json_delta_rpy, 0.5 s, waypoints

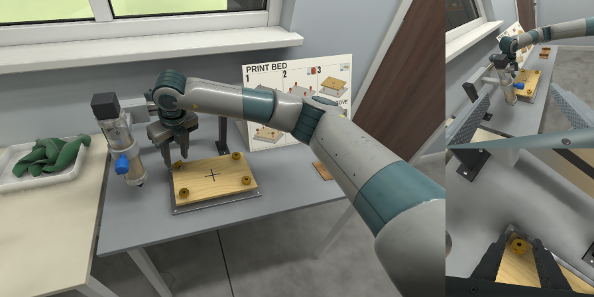R 626 9 73, 16 8 -98, 45 -89 0, 48. L 402 311 391, 37 -82 -44, -91 -41 0, 110. Base. Head -14 44. Camera 134 -18 573, 70 -17 -70, -24 -97 0

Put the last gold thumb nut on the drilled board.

{"right": {"position": {"x": -0.3, "y": 0.1, "z": -9.0}, "rotation": {"roll": 0.3, "pitch": 0.3, "yaw": -0.5}}, "left": {"position": {"x": 0.4, "y": -0.4, "z": 0.0}}, "base": {"forward": -0.3, "left": 0.1, "turn_left": 0.0}}
